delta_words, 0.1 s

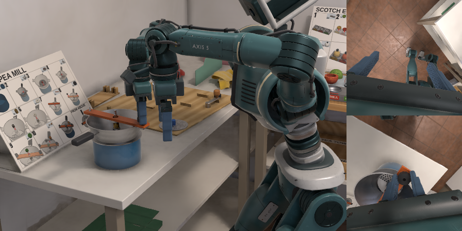R -109 634 1587, 0 100 0, 21 0 -98, 27. L -33 522 1255, 0 100 0, -10 0 100, 110. Base. Camera 1658, -1 37 93, 100 3 0

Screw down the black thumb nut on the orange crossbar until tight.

R cw 28 close 27 L right 0
